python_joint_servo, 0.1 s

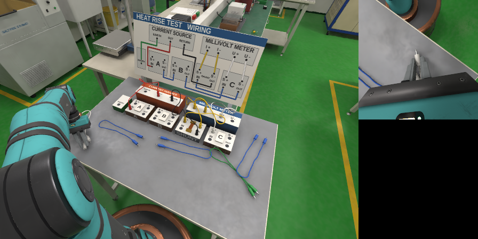R joints -44 -1 118 3 88 7, 380 326 824, -34 -25 -91, -59 81 0, 12. Camera 67 -167 1484, 64 13 -76, 21 -98 2
arm.servo_j([-0.767, -0.014, 2.052, 0.058, 1.536, 0.124])
arm.gripper.move(0.012)

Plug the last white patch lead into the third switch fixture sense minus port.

arm.servo_j([-0.721, -0.092, 2.084, 0.048, 1.580, 0.105])
arm.gripper.move(0.000)
